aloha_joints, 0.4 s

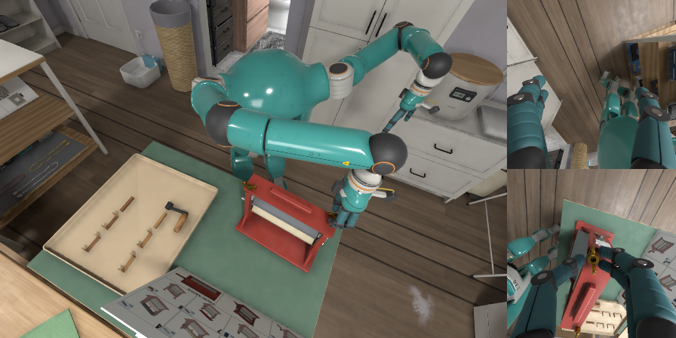R joints 135 33 -86 62 116 -97 81, 538 9 241, 0 -1 -100, 92 -39 0, 19, tips 0 -18 146, 12 18 147, -12 18 148. L joints 113 137 -73 136 -62 97 -38, 240 420 182, 0 0 -100, 42 -91 0, 126, tips 0 75 145, 12 -74 147, -12 -74 147. Torso joints 427. Base. Camera 727 -286 782, -55 19 -81, 26 96 5
[1.965, 2.390, -1.275, 2.374, -1.078, 1.701, -0.669, 1.00, 0.000, 0.075, 0.145, 0.012, -0.074, 0.147, -0.012, -0.074, 0.147, 2.362, 0.584, -1.509, 1.086, 2.032, -1.695, 1.415, 0.15, 0.000, -0.018, 0.146, 0.012, 0.018, 0.147, -0.012, 0.018, 0.148, 0.427, 0.000, 0.000, 0.000]

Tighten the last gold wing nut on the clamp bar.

[1.965, 2.390, -1.275, 2.374, -1.077, 1.701, -0.669, 1.00, 0.000, 0.075, 0.145, 0.012, -0.074, 0.147, -0.012, -0.074, 0.147, 2.362, 0.584, -1.509, 1.087, 2.032, -1.695, 1.415, 0.41, 0.000, -0.036, 0.145, 0.012, 0.034, 0.147, -0.012, 0.035, 0.147, 0.427, 0.000, 0.000, 0.000]
